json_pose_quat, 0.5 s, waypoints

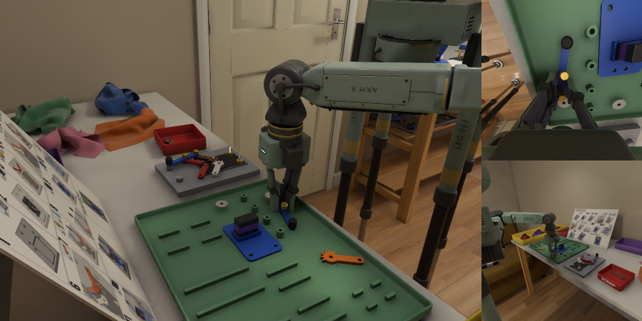R 581 -78 23, 0 0 -100, 87 -50 0, 14. Camera 1118 265 436, -68 -57 -45, -64 76 1
{"arm": {"position": [0.581, -0.078, 0.023], "rotation": [0.001, -0.865, -0.502, 0.000], "gripper": 0.014}}

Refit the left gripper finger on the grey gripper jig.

{"arm": {"position": [0.581, -0.078, 0.022], "rotation": [0.000, -0.863, -0.505, -0.001], "gripper": 0.011}}
